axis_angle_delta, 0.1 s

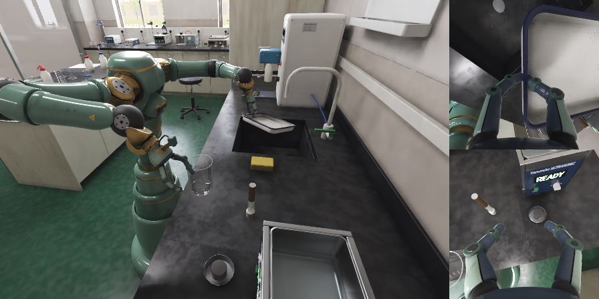R 352 -425 1060, 68 -12 -72, -18 -98 0, 47, tips 0 -29 96, 0 29 97. L 474 126 976, 28 -12 -95, 68 -67 29, 0, tips 0 4 95, 0 -4 96. Camera 504 -771 1378, -15 82 -55, 99 17 -1

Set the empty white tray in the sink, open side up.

right position: 0.0 0.0 0.0; gripper: 4.8; thumb: 0.0 -0.1 0.0; index: 0.0 0.0 0.0
left position: 0.8 0.6 -0.2; rotation: -0.02 0.23 0.97 9.2; thumb: 0.0 -2.7 -2.4; index: 0.0 3.4 -3.6
